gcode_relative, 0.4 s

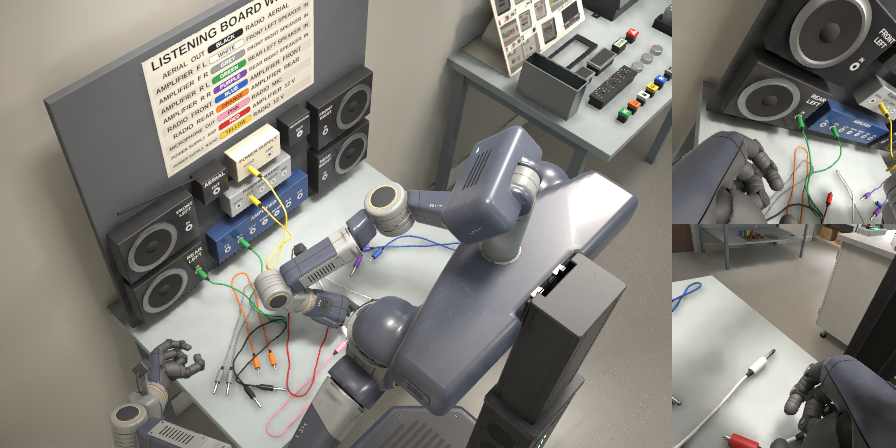R 370 23 51, 22 -39 -89, -87 -49 0, 12, tips 17 28 107, 17 66 108, 6 43 74, -10 40 66, -21 39 59. L 433 368 193, -15 -93 -34, -96 6 26, 12, tips 18 -28 107, 17 -67 108, 6 -43 74, -10 -40 66, -22 -39 59. Base. Camera -272 718 1571, 42 -45 -79, -71 -70 2

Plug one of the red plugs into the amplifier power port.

T1 G91 G1 X22.3 Y-17.4 Z-35.1 A-1.0 B-5.4 C-0.3 S12.0
T2 G91 G1 X0.0 Y0.0 Z0.0 A0.0 B0.0 C0.0 S12.4
